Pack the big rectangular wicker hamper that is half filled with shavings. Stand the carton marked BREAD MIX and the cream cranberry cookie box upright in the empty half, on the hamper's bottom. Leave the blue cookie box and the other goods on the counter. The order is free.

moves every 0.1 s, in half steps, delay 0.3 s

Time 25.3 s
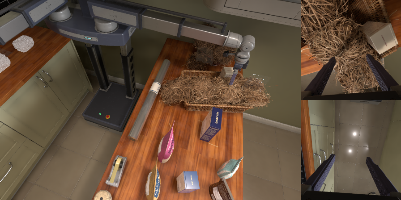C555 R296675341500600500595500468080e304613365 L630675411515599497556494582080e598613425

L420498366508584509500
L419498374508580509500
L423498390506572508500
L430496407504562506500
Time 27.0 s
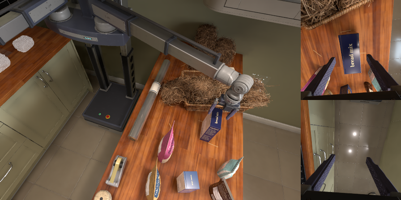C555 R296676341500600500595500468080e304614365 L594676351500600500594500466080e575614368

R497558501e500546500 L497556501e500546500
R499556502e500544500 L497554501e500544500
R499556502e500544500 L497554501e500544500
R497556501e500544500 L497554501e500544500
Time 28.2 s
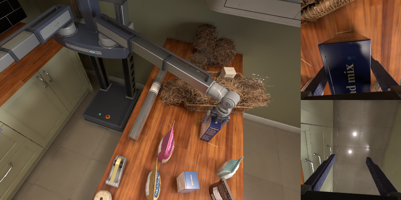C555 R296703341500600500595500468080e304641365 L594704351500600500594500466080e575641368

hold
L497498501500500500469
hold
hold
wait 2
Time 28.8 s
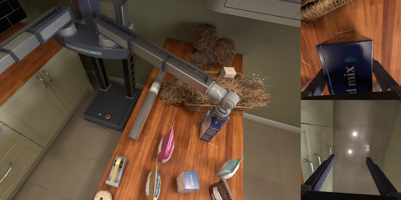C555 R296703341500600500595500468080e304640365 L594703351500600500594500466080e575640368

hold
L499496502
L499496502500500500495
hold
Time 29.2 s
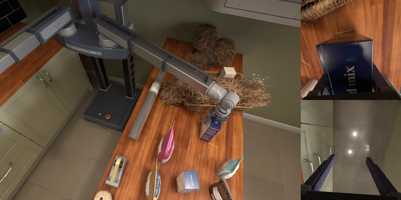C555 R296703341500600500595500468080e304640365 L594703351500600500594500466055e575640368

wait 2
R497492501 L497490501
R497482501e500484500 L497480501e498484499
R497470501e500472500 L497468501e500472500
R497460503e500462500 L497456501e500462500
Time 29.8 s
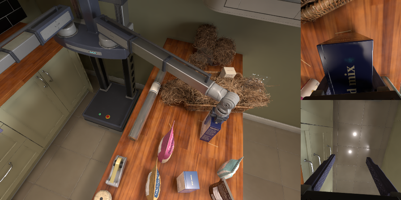C555 R296703341500600500595500468080e304640365 L594703351500600500594500466051e575640368

R497450503e502456501 L497442503e500456500
R499442502e502454501 L497434503e500454500
R499438502e502454501 L499432502e500454500
R499440502e502454501 L499434502e502454501
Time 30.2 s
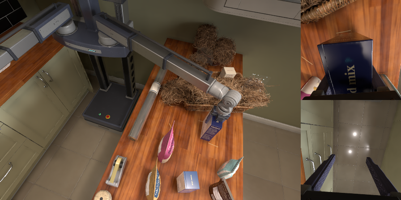C555 R296698341500600500595500468080e304635365 L594698351500600500594500466051e575635368

R497440501e500456500 L499434502e500456500
R497440501e500454500 L497434501e500454500
R497442503e500456500 L497436501e500456500
R497438503e502456501 L497432501e500456500
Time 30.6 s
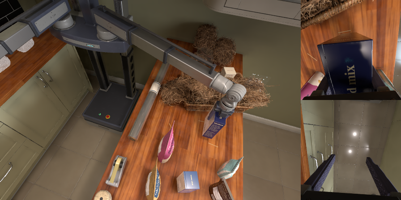C555 R296688341500600500595500468080e304625365 L594688351500600500594500466051e575625368

R497440501e502456501 L497434503e500456500
R499440502e502456501 L497434503e500456500
R499440502e502456501 L497432501e500456500
R497440501e502456501 L499432502e500456500
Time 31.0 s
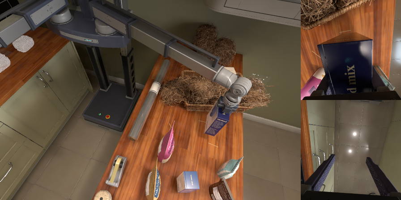C555 R296678341500600500595500468080e304615365 L594678351500600500594500466051e575615368

R497438501e500454500 L499432502e500454500
R497440503e502456501 L497432503e500456500
R497440503e502454501 L497434503e500454500
R497442503e502456501 L497434501e500456500
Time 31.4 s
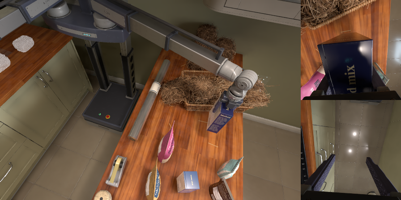C555 R296668341500600500595500468080e304605365 L594668351500600500594500466051e575605368

R497446501e502456501 L497440501e500456500
R499454502e502456501 L497448501e500456500
R499468502 L497462501
hold
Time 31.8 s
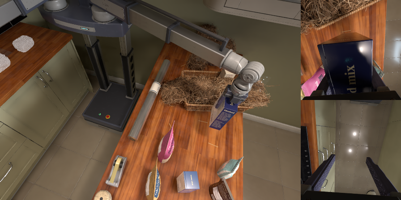C555 R296658341500600500595500468080e304595365 L594658351500600500594500466051e575595368

hold
hold
L499494504
hold
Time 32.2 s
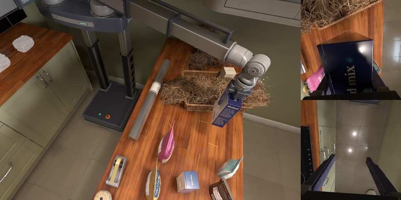C555 R296651341500600500595500468080e304588365 L594651351500600500594500466051e575588367

hold
hold
L502494513500494500500
L508494532500482500500
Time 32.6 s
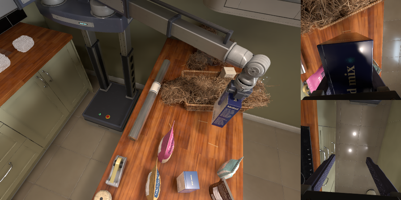C555 R296651341500600500595500468080e304589365 L594652351500600500594500466051e575589368

L518492554500468500500
L525492578500456500500
L531492599500446500500
L532492614501436498500
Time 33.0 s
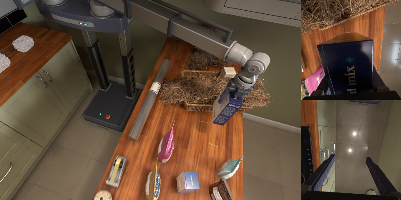C555 R296651341500600500595500468080e304589365 L595652355500600500597500475051e576589370

L531492628501426498500
L528492638500420500500
L524492643500418500500
L519494645500416500500
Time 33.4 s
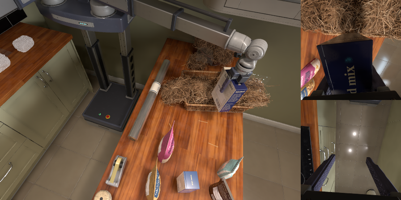C555 R296651341500600500595500468080e304589365 L602652376500600500598500517051e581589387

L512494643500416500500
L504494634502420501500
L501494625502424501500
L496494608501432498500
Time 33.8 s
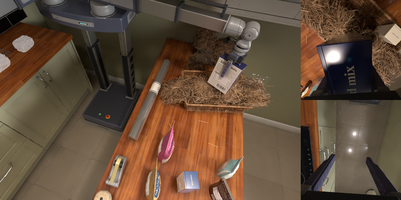C555 R296651341500600500595500468080e304589365 L608652406500600499571501571051e585589414

L495494593501442498500
L493494573502454501500
L493494553502468501500
L494494530500482500500
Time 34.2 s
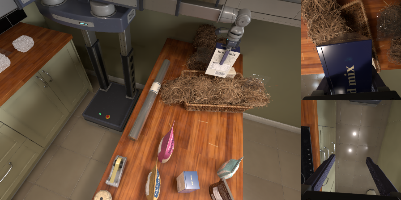C555 R296651341500600500595500468080e304589365 L608652433500600500520500598051e583589442

L496494511500492500500
hold
hold
hold
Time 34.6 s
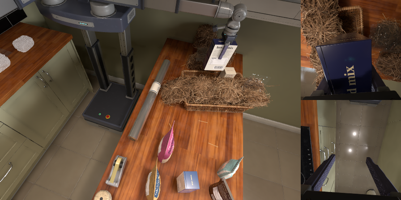C555 R296651341500600500595500468080e304589365 L607652441500600500504500600051e583589448

hold
L497494501
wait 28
R496504501 L497498501
R496514501e500514500 L497508501e499514502
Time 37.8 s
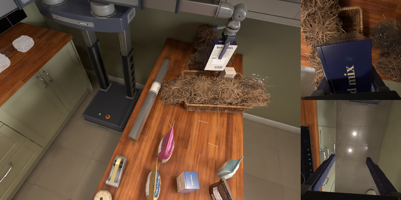C555 R296651341500600500595500468080e304589365 L607652441500600500504500600051e583589448

R497526501e500526500 L497520501e499526502
R497536501e502536501 L497530501e500536500
R497546501e502540501 L498540499e500540500
R497556501e500546500 L496550499e498546499
R497560501e500546500 L496554501e497546501
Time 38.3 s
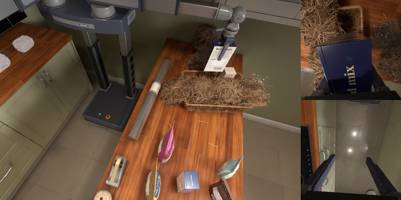C555 R296656341500600500595500468080e304593365 L607656441500600500504500600051e583593448

R498556499e500544500 L497550501e499544502
R498558499e500546500 L497552501e499546502
R497556501e500544500 L497550501e500544500
R497560501e500546500 L497552501e499546502
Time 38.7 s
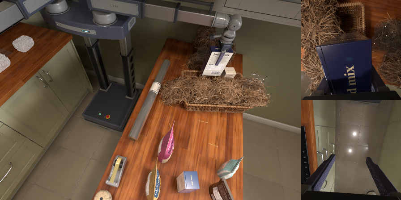C555 R296665341500600500595500468080e304601365 L607665441500600500504500600051e583601448

R497558501e500544500 L497552501e500544500
R497556501e500544500 L497550501e500544500
R497558501e500546500 L498552499e500546500
R497556501e500544500 L498550499e500544500
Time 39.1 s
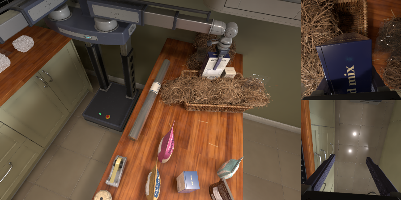C555 R296676341500600500595500468080e304613365 L607676441500600500504500600051e583613448

R498556499e500544500 L497550501e500544500
R498558499e500546500 L497552501e497546501
R497558501e500544500 L497552501e499544502
R497558501e500544500 L497552501e500544500
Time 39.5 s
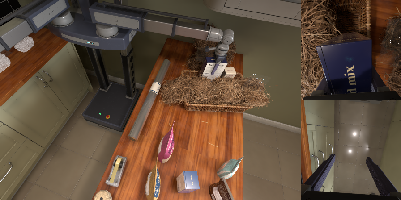C555 R296685341500600500595500468080e304621365 L607685441500600500504500600051e583621448

R496556501e500544500 L497548501e497544501
R496548501e500544500 L498542499e500544500
R497538501e500538500 L498532499e500538500
R498522499 L496516501
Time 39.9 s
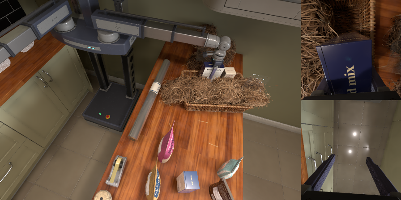C555 R296695341500600500595500468080e304631365 L607695441500600500504500600051e583631448

R498506499 L497500501
hold
hold
hold
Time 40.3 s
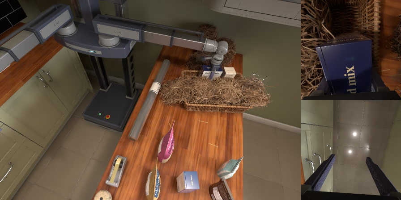C555 R296701341500600500595500468080e304638365 L607701441500600500504500600051e583638448

hold
L498498499500500500525
hold
hold
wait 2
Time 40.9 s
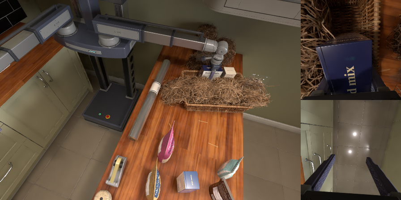C555 R296701341500600500595500468080e304638365 L607701441500600500504500600051e583638448

hold
L497496501
hold
hold
